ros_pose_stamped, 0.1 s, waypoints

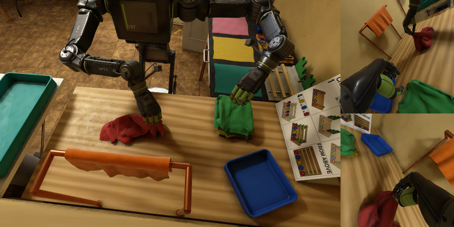R 520 132 176, 8 7 -99, 77 63 11, 0, tips 16 43 123, 20 58 126, 3 55 124, -12 51 122, -28 53 109. L 412 465 242, 7 -7 -99, -75 65 -10, 35, tips 15 -22 124, 21 -72 125, 4 -72 125, -13 -72 122, -28 -75 109. Base. Camera 872 235 812, -51 -6 -86, -12 99 0
right_pose: {position: {x: 0.5198, y: 0.1318, z: 0.1756}, orientation: {x: 0.425, y: 0.904, z: 0.049, w: 0.021}}
right_gripper: {position: 0.0000}
right_thumb: {thumb_x: 0.0158, thumb_y: 0.0433, thumb_z: 0.1226}
right_index: {index_x: 0.0202, index_y: 0.0580, index_z: 0.1257}
right_middle: {middle_x: 0.0030, middle_y: 0.0553, middle_z: 0.1243}
right_ring: {ring_x: -0.0125, ring_y: 0.0505, ring_z: 0.1215}
right_little: {little_x: -0.0275, little_y: 0.0525, little_z: 0.1094}
left_pose: {position: {x: 0.4118, y: 0.4650, z: 0.2415}, orientation: {x: -0.416, y: 0.908, z: -0.049, w: 0.018}}
left_gripper: {position: 0.0348}
left_thumb: {thumb_x: 0.0147, thumb_y: -0.0221, thumb_z: 0.1244}
left_index: {index_x: 0.0210, index_y: -0.0720, index_z: 0.1253}
left_middle: {middle_x: 0.0036, middle_y: -0.0717, middle_z: 0.1254}
left_ring: {ring_x: -0.0126, ring_y: -0.0720, ring_z: 0.1220}
left_little: {little_x: -0.0280, little_y: -0.0748, little_z: 0.1095}
base: {forward: 0.0000, left: 0.0000, turn_left: 0.000}

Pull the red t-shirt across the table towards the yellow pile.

right_pose: {position: {x: 0.5142, y: 0.1489, z: 0.1602}, orientation: {x: 0.423, y: 0.905, z: 0.042, w: 0.019}}
right_thumb: {thumb_x: 0.0189, thumb_y: 0.0674, thumb_z: 0.1095}
right_index: {index_x: 0.0197, index_y: 0.0415, index_z: 0.1189}
right_middle: {middle_x: 0.0040, middle_y: 0.0480, middle_z: 0.1208}
right_ring: {ring_x: -0.0125, ring_y: 0.0509, ring_z: 0.1216}
right_little: {little_x: -0.0274, little_y: 0.0529, little_z: 0.1094}
left_pose: {position: {x: 0.4123, y: 0.4684, z: 0.2385}, orientation: {x: -0.405, y: 0.913, z: -0.054, w: 0.020}}
left_thumb: {thumb_x: 0.0150, thumb_y: -0.0229, thumb_z: 0.1242}
left_index: {index_x: 0.0210, index_y: -0.0712, index_z: 0.1251}
left_middle: {middle_x: 0.0037, middle_y: -0.0709, middle_z: 0.1253}
left_ring: {ring_x: -0.0126, ring_y: -0.0721, ring_z: 0.1220}
left_little: {little_x: -0.0280, little_y: -0.0750, little_z: 0.1095}
base: {forward: -0.0001, left: 0.0001, turn_left: 0.000}
